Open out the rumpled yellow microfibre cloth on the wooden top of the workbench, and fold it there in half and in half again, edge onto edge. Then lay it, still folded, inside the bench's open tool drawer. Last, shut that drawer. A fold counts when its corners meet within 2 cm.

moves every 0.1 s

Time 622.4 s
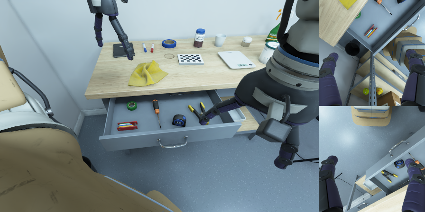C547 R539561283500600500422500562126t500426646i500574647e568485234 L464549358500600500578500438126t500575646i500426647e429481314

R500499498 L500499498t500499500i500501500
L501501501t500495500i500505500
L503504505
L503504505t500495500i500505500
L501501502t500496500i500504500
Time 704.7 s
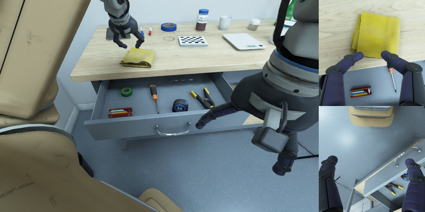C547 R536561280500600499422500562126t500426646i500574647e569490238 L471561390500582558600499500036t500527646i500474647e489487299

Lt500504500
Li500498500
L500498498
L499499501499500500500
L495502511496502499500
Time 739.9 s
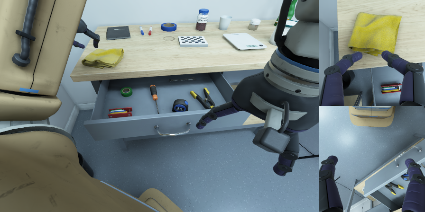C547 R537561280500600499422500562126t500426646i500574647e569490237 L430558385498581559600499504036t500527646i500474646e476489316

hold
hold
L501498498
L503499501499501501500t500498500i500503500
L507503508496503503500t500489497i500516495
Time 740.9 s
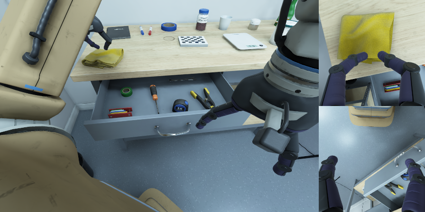C547 R537561280500600500422500562126t500426646i500574647e570490237 L439565396496590543599509489023t500521645i500482646e475496324

L515522521491508504500i500495501e485516520
L511526516493507503500
L506526509497504502500
L503523503499502501500
L502516499
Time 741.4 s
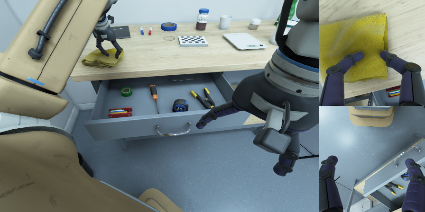C547 R537560280500600500422500562126t500426646i500574647e570490237 L444579404495595532597512478030t500524646i500477647e471505332

L501507498
hold
L500500498
hold
hold
Lt500496500i500505500
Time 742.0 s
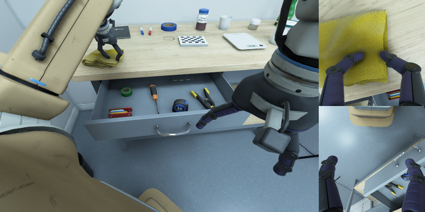C547 R537560280500600500422500562126t500426646i500574647e569490237 L444581404495594533597512478030t500523646i500477646e472506332

hold
Lt500496500
L500500499t500496500i500505500
Lt500496501i500506500
L500500498t500496501
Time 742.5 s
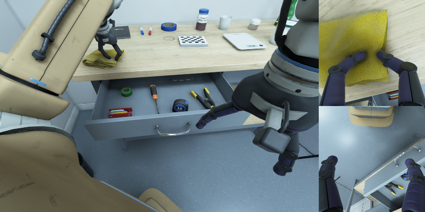C547 R537560280500600500422500562126t500426646i500574647e569490237 L444581404495594533597512478020t500517646i500480647e472506332

Lt500495500i500506499
Lt500494499i500502499
Lt500494499
Lt500494500
Lt500495500i500501500
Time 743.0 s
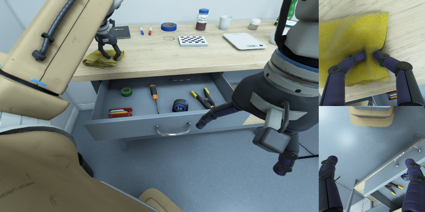C547 R536560280500600500422500562126t500426646i500574647e569490237 L444581404495594533597513478014t500510647i500480647e472506332

Lt500495500i500501500
Lt500494500
Lt500493499
Lt500493499
Lt500489494i500516494
Lt500480488i500531486
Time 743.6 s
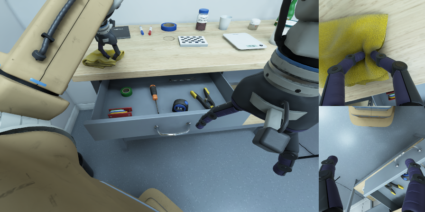C547 R536560280500600500422500562126t500426646i500574647e569490237 L444581404495594533597512478007t500504647i500480646e472506332

Lt500474482i500540478
Lt500476484i500537480
hold
Li500535481
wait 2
L500490498
L500483498
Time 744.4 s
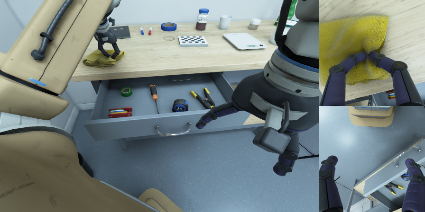C547 R536560280500600500422500562126t500426646i500574647e569490237 L444579404495594533597512478002t500502645i500484645e471505332

L499481498
L500483498
L500490498
L500496498
hold
hold
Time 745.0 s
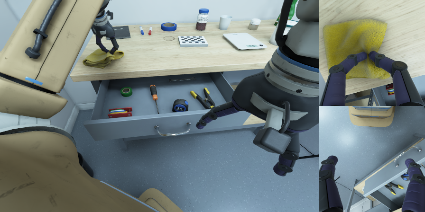C547 R537560280500600500422500562126t500426646i500574647e570490237 L444574404495594533597512478002t500502645i500484645e470502331

L511498501500496500500
L523498504500493499500
L529498506500492499500
L529498506500491499500
L530498506501491499500
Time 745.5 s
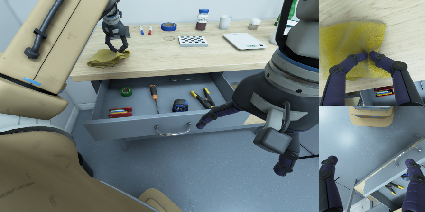C547 R537560280500600500422500562126t500426646i500574647e569490237 L455574407493595531599511490002t500502645i500484645e473503330

L530498506501491499500
L530497505501491499500
L528496505501492498500
L526494504500495498500
L522491503500497499500
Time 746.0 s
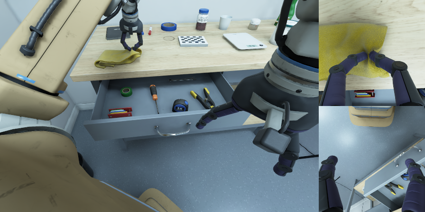C547 R536560280500600500422500562126t500426646i500574647e569490237 L471573410490595530599509505001t500502645i500484645e473506331

L518489501
L513489499
L508492499
hold
hold
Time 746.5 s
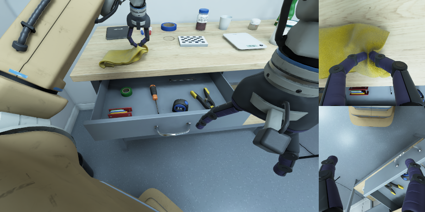C547 R536560280500600500422500562126t500426646i500574647e569490237 L477569411490595530599509506001t500502645i500484645e471506332

hold
hold
hold
L512500498502499500500
L525502500504499499500
L533503500505500498500
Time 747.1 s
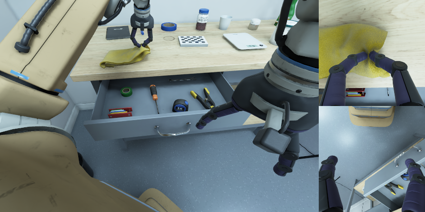C547 R536560280500600500422500562126t500426646i500574647e570490237 L483570412490594533599508507001t500502645i500484645e474507331

L534503500505501498500
L535503501506501498500
L535503502506500498500
L534503501506500498500
L534503501506500498500
